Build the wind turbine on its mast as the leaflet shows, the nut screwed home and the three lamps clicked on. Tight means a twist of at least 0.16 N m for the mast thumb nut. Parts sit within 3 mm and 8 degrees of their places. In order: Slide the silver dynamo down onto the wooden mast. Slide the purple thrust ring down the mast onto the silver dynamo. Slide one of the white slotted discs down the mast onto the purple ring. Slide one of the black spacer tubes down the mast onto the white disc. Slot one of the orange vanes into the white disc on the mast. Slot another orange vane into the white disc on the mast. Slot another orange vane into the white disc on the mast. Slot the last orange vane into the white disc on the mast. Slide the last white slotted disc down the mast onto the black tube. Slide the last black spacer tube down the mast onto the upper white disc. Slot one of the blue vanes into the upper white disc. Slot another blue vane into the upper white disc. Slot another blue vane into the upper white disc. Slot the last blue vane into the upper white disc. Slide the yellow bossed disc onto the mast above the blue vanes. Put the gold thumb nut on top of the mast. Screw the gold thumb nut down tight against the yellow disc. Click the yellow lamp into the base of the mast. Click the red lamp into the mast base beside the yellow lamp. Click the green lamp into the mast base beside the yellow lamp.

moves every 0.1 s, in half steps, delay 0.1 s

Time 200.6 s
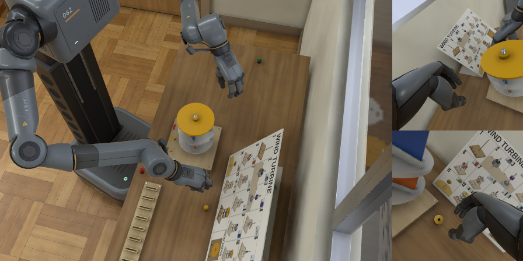C560 R497821382502600501600498492039t517519623i526575625m506574624r487540566e387744375 L526783457501600497433503574030t517477624i526430625m506430624r487460567e480757560

L491540602502436500500
L481536600504440499500
L475532590504446499500
L474528576502454500500
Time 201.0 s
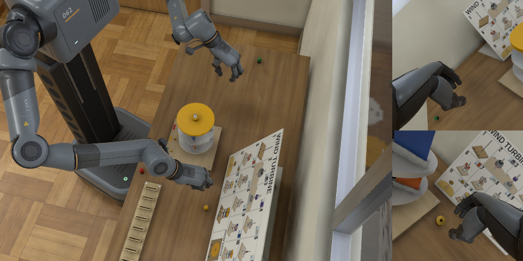C560 R497821382502600501600498492039t517519623i526575625m506574624r487540566e387744375 L524791479502600499407502536030t517477624i526430625m506430624r487460567e464761569

L479522557502466502500e457502521
L485516540502476502500e474500513
L492508520
L497504507502496500500
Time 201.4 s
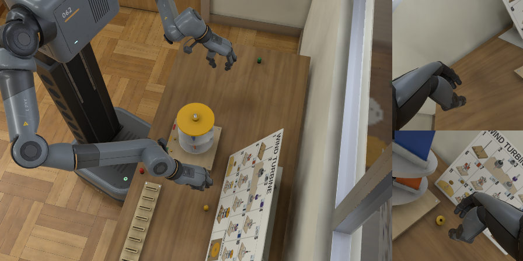C560 R497821382502600501600498492039t517519623i526575625m506574624r487540566e387744375 L519795490502600500401502514030t517477624i526430625m506430624r487460567e457761573

hold
hold
R500512510
R500524522
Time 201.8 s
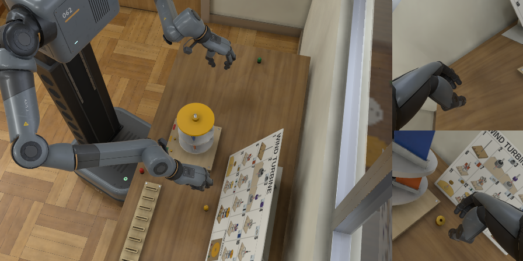C560 R497822382502600501600498492039t517519623i526575625m506574624r487540566e387744376 L519795490502600501401502513030t517477624i526430625m506430624r487460567e457761573

R500532533e507522515
R503532534
R501530524
R501524516
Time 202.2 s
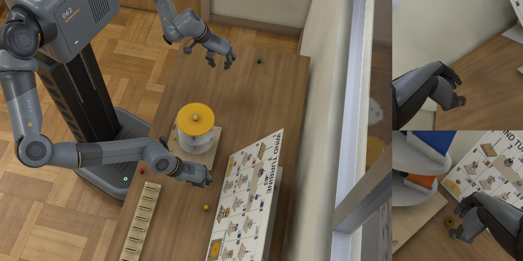C560 R497828389502600501600498492039t517519623i526575625m506574624r487540566e388749379 L519795490502600501401502513030t517477624i526430625m506430624r487460567e457762573

R501516506
R500506502
hold
Rt500503500i500497500m500498500
